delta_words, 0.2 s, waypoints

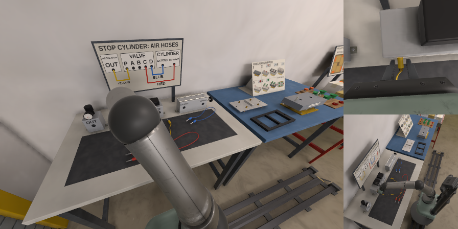R -271 490 557, -13 91 40, 95 0 32, 28. Base. Head -18 39. Camera 1398, 0 63 78, 100 0 0

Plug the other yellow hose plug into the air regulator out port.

R right 3 up 16 near 7 tipaway 1 ccw 1 open 3 B500499500 E501500
